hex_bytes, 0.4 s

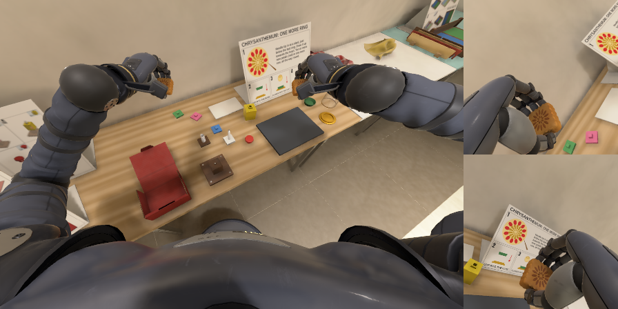R 203 296 402, -4 88 46, -9 -47 88, 40, tips 15 15 125, 20 71 125, 4 70 125, -12 70 122, -28 68 109. L -198 296 403, 6 89 46, -10 46 -88, 40, tips 15 -18 124, 22 -73 126, 5 -74 126, -12 -73 122, -27 -71 109. Base. Camera 614, 0 87 49, 100 0 0

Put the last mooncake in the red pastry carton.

7F27FD7FA800800800BC980080080080080080080080080080080080080080080080B7F8802800800800BC280080080080080080080080080080080080080080080033E85F5E6
